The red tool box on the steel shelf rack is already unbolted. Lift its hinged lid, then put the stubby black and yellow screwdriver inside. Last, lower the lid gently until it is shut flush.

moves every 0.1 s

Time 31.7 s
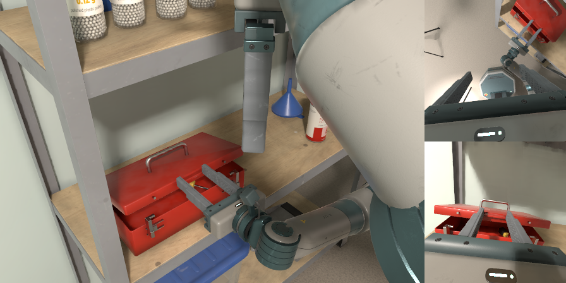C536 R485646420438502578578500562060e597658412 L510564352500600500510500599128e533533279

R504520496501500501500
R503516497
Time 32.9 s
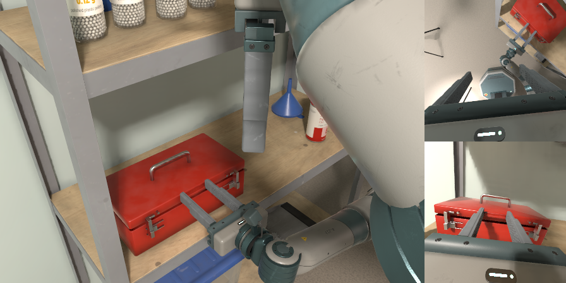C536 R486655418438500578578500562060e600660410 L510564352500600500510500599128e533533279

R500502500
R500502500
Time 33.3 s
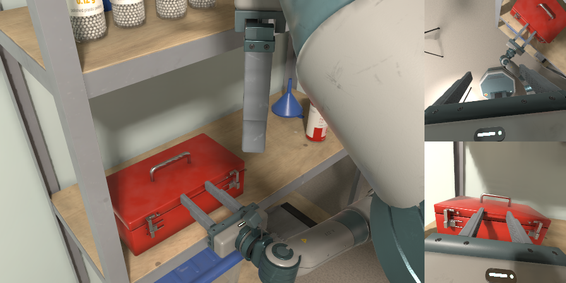C536 R486656418438500578578500562060e600660410 L510564352500600500510500599128e533533279

R500501500
hold
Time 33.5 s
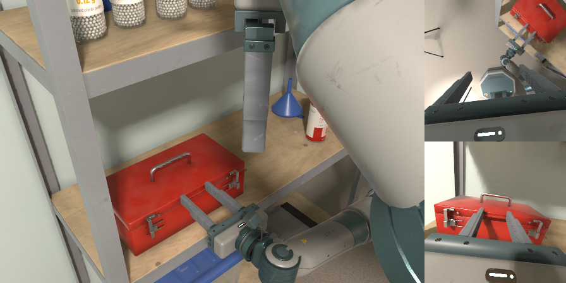C536 R486657418438500578578500562060e600660410 L510564352500600500510500599128e533533279

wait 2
R500498501500499501522
hold
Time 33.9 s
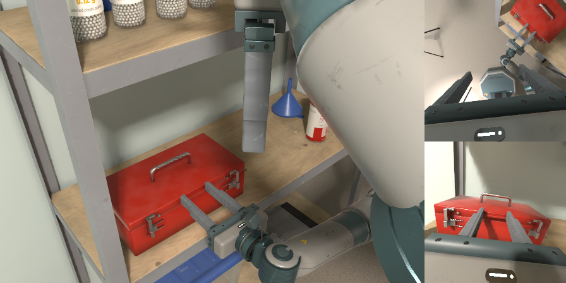C536 R486657418438500578578500562060e600660409 L510564352500600500510500599128e533533279

hold
R500498500500500500500
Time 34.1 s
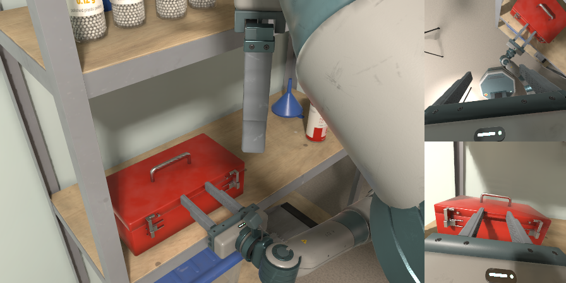C536 R486657418438500578578500562060e601660410 L510564352500600500510500599128e533533279

hold
hold
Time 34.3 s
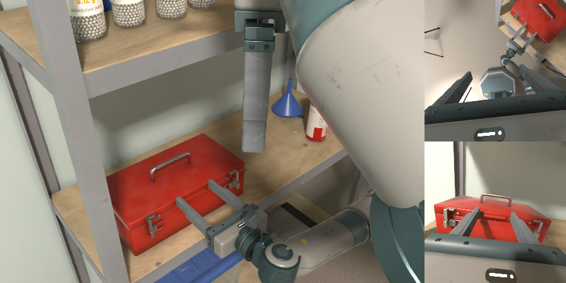C536 R486657419438500578578500562082e600660410 L510564352500600500510500599128e533533279

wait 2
R504499496
R510498488
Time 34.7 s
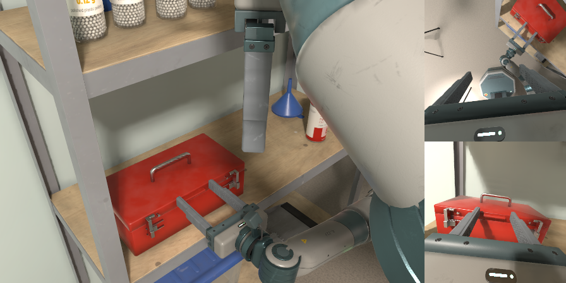C536 R486657418438500578578500562082e600660410 L510564352500600500510500599128e533533279

R519497477
R528494466
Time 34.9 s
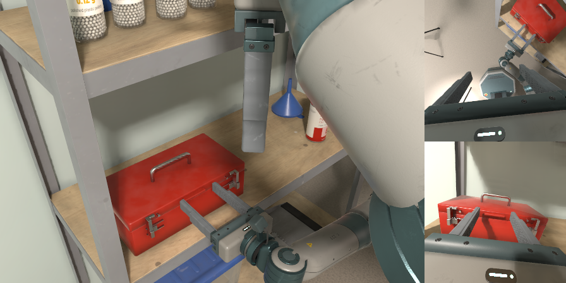C536 R488657416438500578578500562082e602661409 L510564352500600500510500599128e533533279

R535490458
R539485453
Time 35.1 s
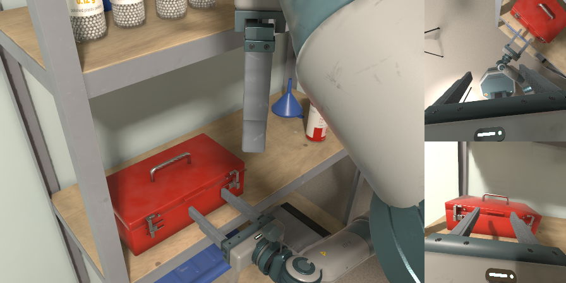C536 R495655407437501578578500563082e604663406 L510564352500600500510500599128e533533279

R540482453
R538481455
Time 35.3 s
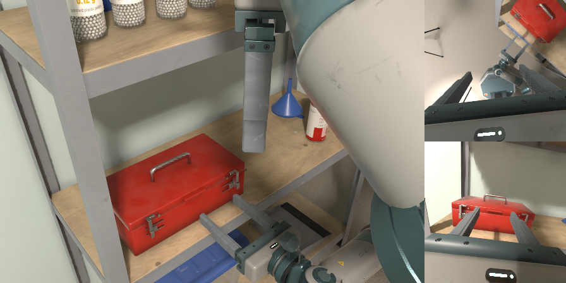C536 R501652399437501578578500563082e607665402 L510564352500600500510500599128e533533279

R533481461
R527483468
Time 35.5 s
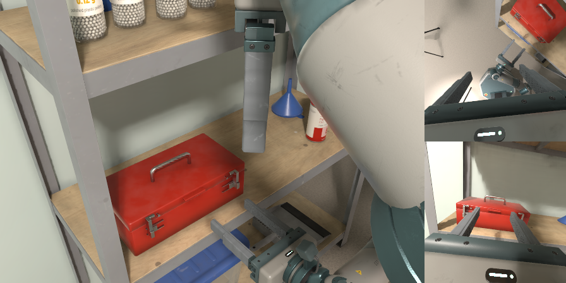C536 R506649393437501578578500563082e609667398 L510564352500600500510500599128e533533279

R519487477
R512492487
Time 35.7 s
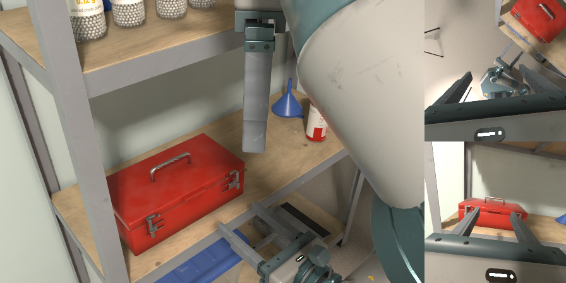C536 R510647389437501578578500563082e610667395 L510564352500600500510500599128e533533279

hold
R502498499
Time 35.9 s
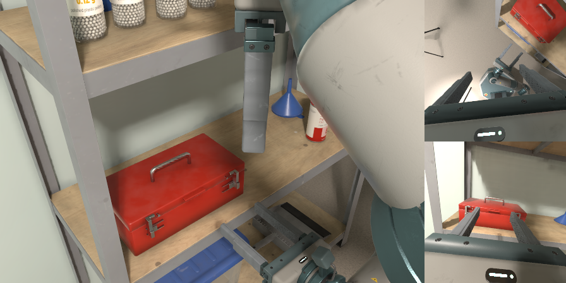C536 R510647389438500578578500562082e611668394 L510564352500600500510500599128e533534279

hold
hold
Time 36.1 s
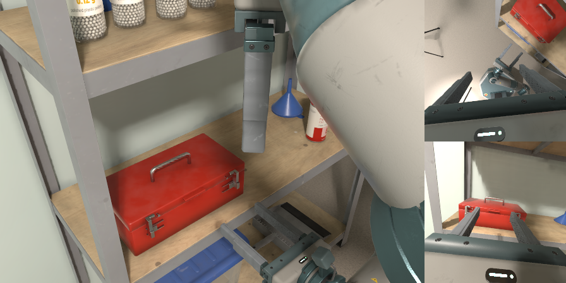C536 R510647389438500578578500562082e611668394 L510564352500600500510500599128e533534279

hold
hold
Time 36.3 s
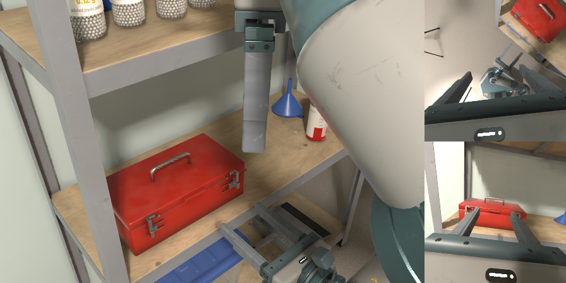C536 R510647389438500578578500562082e611668394 L510564352500600500510500599128e533534279

hold
hold
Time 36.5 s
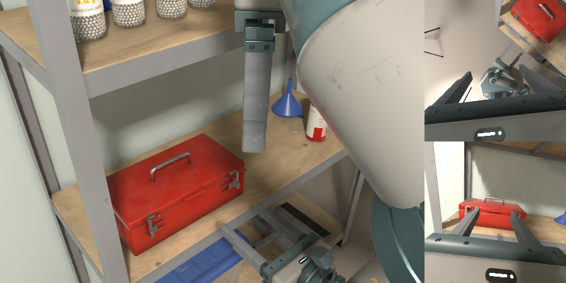C536 R510647389438500578578500562082e611668394 L510564352500600500510500599128e533534279

done
